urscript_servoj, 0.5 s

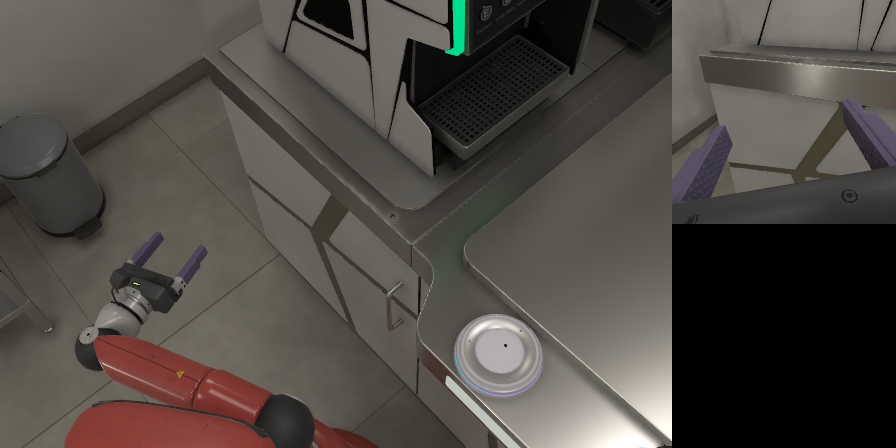R joints -9 -22 16 123 -79 90 -90, 356 -72 942, 38 -92 -8, -90 -39 20, 93. Torso joints 192. Camera -399 69 2032, 46 -29 -84, -64 -76 -9
servoj([-0.1655, -0.3832, 0.2762, 2.1442, -1.3856, 1.5643, -1.5688])
rq_move(39)
set_torso([0.192])

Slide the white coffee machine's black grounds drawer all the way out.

servoj([-0.1226, -0.5400, 0.0601, 2.1390, -1.3337, 1.4274, -1.7317])
rq_move(210)
